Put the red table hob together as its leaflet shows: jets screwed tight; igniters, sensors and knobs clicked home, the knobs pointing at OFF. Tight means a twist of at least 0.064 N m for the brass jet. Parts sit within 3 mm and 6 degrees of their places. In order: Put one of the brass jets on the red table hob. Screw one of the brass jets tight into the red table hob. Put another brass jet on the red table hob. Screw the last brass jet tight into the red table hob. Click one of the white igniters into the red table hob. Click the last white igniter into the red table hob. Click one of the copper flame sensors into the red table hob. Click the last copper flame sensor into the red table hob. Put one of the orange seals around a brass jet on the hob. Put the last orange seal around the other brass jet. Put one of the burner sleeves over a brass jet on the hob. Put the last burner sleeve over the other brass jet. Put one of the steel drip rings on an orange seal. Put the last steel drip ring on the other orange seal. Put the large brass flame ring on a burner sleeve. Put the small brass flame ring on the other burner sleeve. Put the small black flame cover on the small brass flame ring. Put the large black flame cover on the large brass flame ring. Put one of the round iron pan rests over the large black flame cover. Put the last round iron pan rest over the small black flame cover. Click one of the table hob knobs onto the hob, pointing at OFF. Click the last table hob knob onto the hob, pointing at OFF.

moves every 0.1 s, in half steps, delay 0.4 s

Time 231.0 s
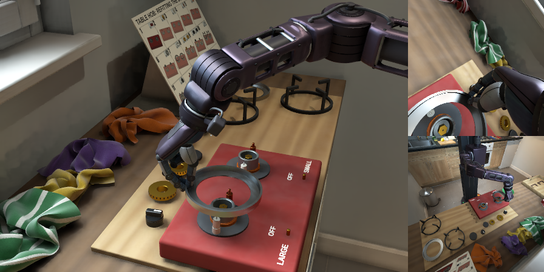C529 R492614411524597498403524507000t512533604i518543604m503542604r492536547l482535543e561559446

R506506506
R506516506499500496500
R504524501
R503530497t500523489
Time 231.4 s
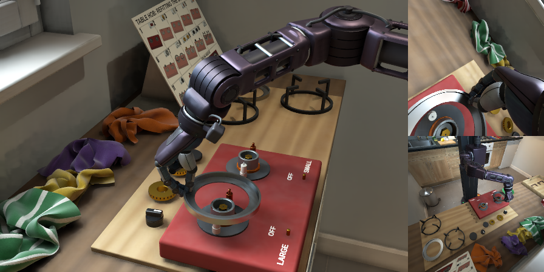C529 R492616410524597498403524507000t512533604i517544604m503542604r492536547l482535543e561559446

R501532496
R503530499e497510497
R503528499
R501522498
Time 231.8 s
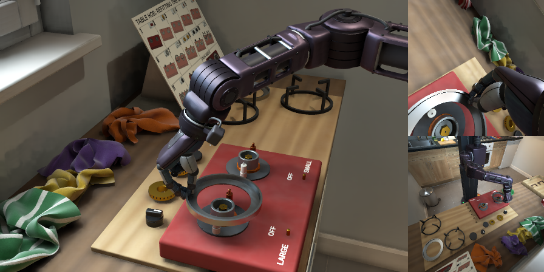C529 R492619411526597498404526507000t512533604i517544604m503542604r492536547l482535543e561561446

R501520498
R501514498
R503510497
hold
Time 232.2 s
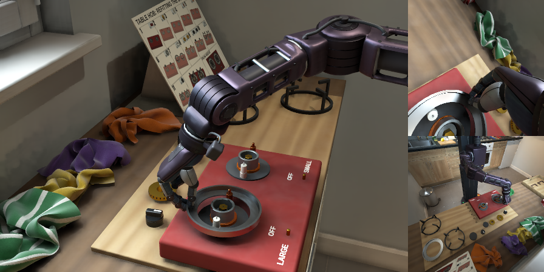C529 R492625411526596498404526507000t511533604i517543604m503542605r492536547l482535543e560564446

hold
hold
Rt500512496i500495498m501494497
Rt500499500i500499500m500499500
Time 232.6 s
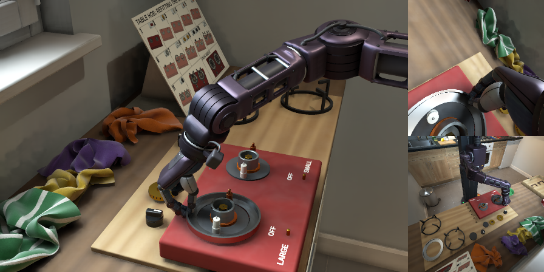C529 R492629411526596498404526507000t511533604i517543604m503542605r492536547l482535543e560566446

Rt500498500i500502500m500502500
Rt500496500i500504500m499504500
Rt500494500i500508500m500509500r500500501l500500501
R501498498t501494500i501510501m501509500r500500503l500499504
Rt501496500i502510501m502507501r500499503
Rt501499500i502510501m502505501r500498505l501498503
Ri502508501r500499503l501499503
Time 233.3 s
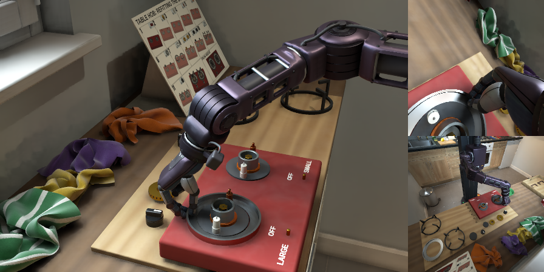C529 R493629411526596498404526507002t511531604i518545604m502544605r492536547l482535543e560566446

Ri503507501m501502500r500500503
R501492496i503506502m502502501r500500502
R501476496l500500502
R501458496m501500500r500500501
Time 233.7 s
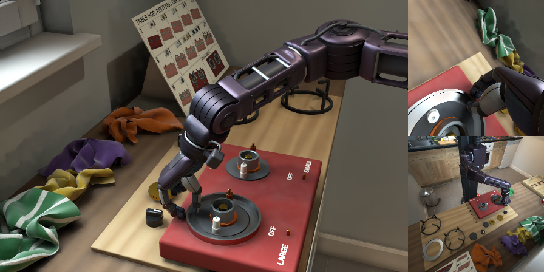C529 R493628411526596498404526507015t512525604i519553604m504552605r492535551l482533546e560566446

R501442496i499496500m499499500r500500501
R503438499i498494499
R502442501i498494499
R502462501r500499501
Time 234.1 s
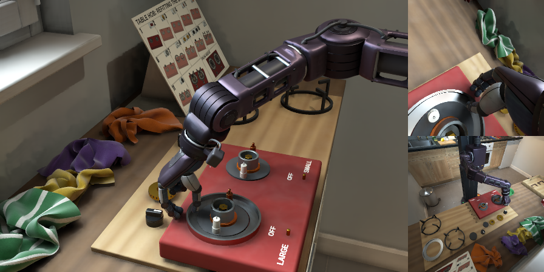C529 R493627411526596498404526507019t512526604i522559606m506555606r492534554l482533549e560565446

R503480499
hold
hold
hold
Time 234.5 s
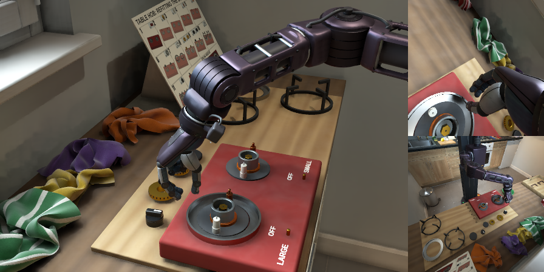C529 R493616411526597498404526507016t512526604i520555605m505554606r492534555l482533550e561560447

B499498501
B497492505
B494484512
B491475518
B489466524
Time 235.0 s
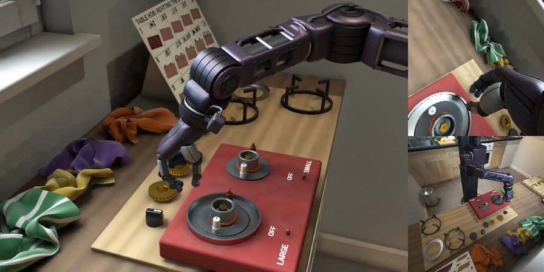C529 R493613411526596498404526507015t512525604i520553605m505554606r492534556l482533550e561558447

B486458529
B484451533
B482445538
B481440541
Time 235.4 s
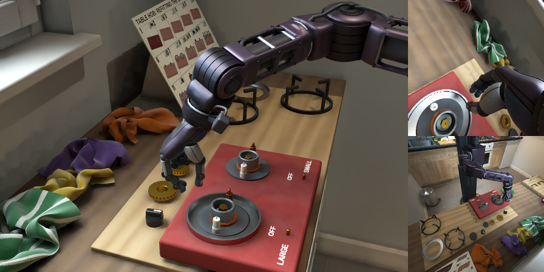C529 R495613412526596499404526504015t512525604i520553605m505554606r492534556l482533550e562558450

R500500500 B480436545
B479433546
B478432547
B478432547
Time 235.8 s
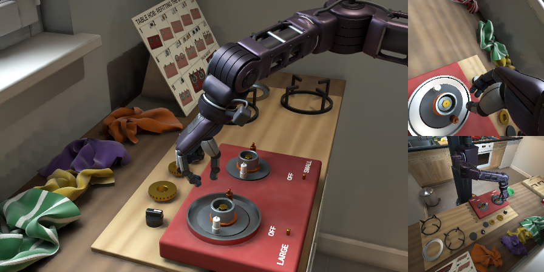C529 R502613416526596501404526495015t512525604i520553605m505554606r492534556l482533550e565558460

B479432548
B480435545
B480437544
B481442540
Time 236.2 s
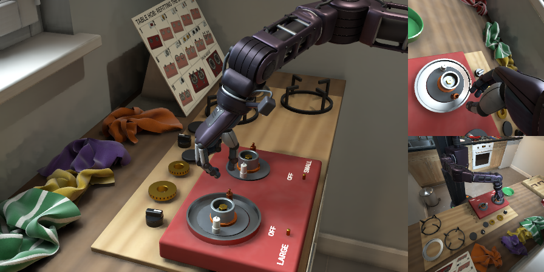C529 R510613424526596505405526482015t512525604i520553605m505554606r492534556l482533550e567558475

B483447536
B485454532
B487462527
B489470521
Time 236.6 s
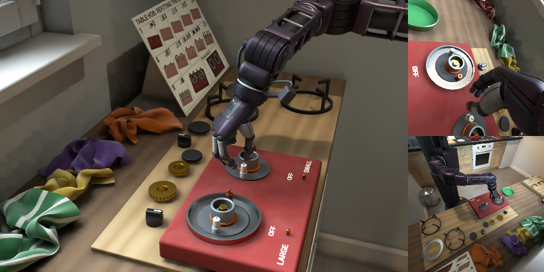C529 R517613432525596508409526469015t512525604i520553605m505554606r492534556l482533550e567559490

B492478515
B496487509
hold
hold
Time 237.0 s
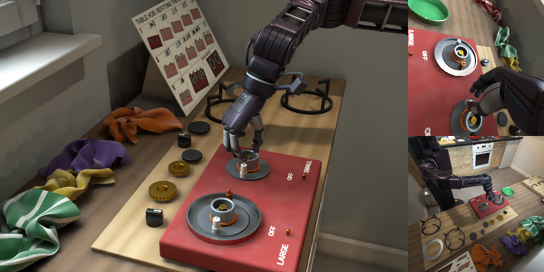C529 R522613438524596510412526461015t512525604i520553605m505554606r492534556l482533550e566558501

hold
hold
hold
hold
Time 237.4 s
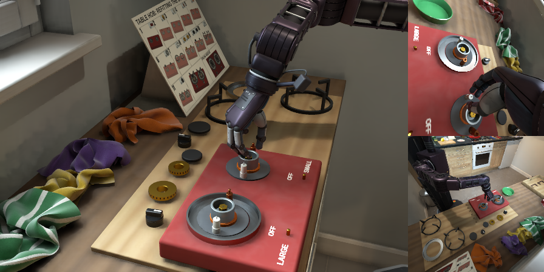C529 R523613440524596511413526458015t512525604i520553605m505554606r492534556l482533550e565558505

hold
hold
hold
R502492507
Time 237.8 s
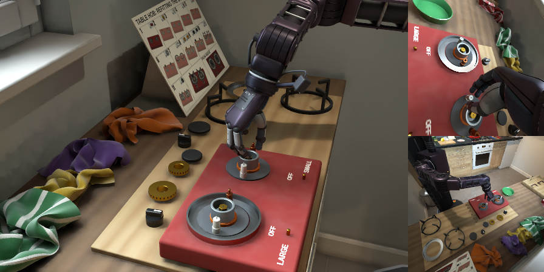C529 R523613440524596511413526458015t512525604i520553605m505554606r492534556l482533550e565558505

R501488517500502500500t500498500i500502500m500502499
R500490540500504500500
R499498563500506500500m500501500
R497504587500508500500
R494504603500510500500
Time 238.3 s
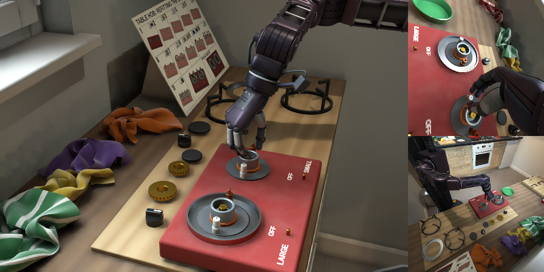C529 R523613440524596511413526458015t512525604i520553605m505554606r492534556l482533550e565558505

R494504609502512501500e522500589
R495504608502514501500e528496584
R495504608501516503500
R494506609500516500500
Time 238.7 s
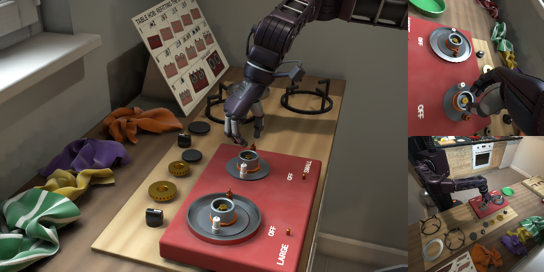C529 R523612452524597510412526461019t512524604i520555605m505555605r492534556l482533550e567558515

R494506611500516500500
R496506612500518500500
R498504613501518503500e540504565
R497502615501520503500
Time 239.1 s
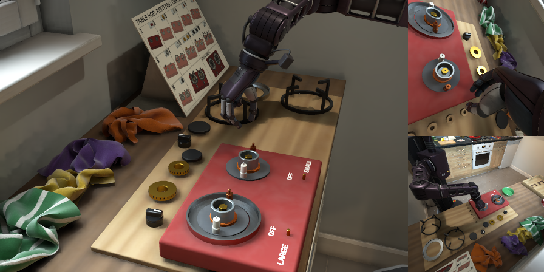C529 R521614473524597508408525470019t512524604i520555605m505555605r492534556l482533550e572558532

R498502613502520501500
R498504613500520500500
R498504613500518500500
R496506612501518503500
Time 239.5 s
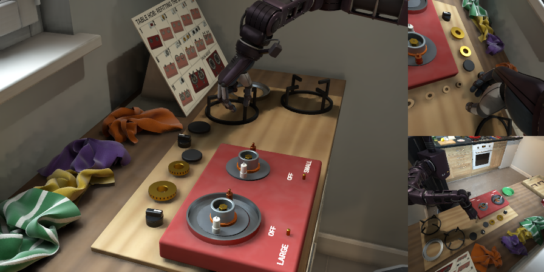C529 R520615496524597505405525481019t512524604i520555605m505555605r492534556l482533550e579560547

R496506610501518503500
R496506612502518501500
R496506612500518500500
R496508612502516501500e524504518
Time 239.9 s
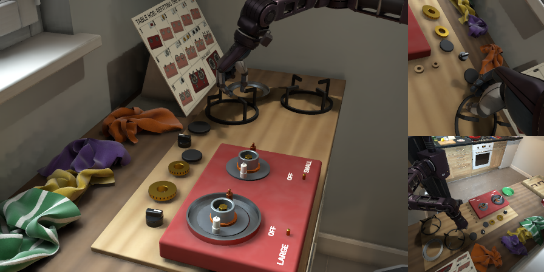C529 R520616518524597501403524494019t512524604i520555605m505555605r492534556l482533550e588562557

R494506609501516503500e517502514
R493508607501514503500e508500507
R496526599502512501500
R497544587502510501500
